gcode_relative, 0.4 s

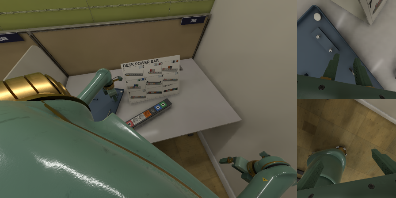R 358 -311 801, 0 0 -100, 0 -100 0, 110. L 285 488 834, 0 -1 -100, -38 -93 1, 33. Base. Head 37 56. Camera 103 44 1423, 45 34 -83, 61 -80 0

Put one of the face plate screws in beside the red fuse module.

T2 G91 G1 X9.0 Y39.8 Z-32.2 A-0.4 B0.1 C-0.6 S32.7
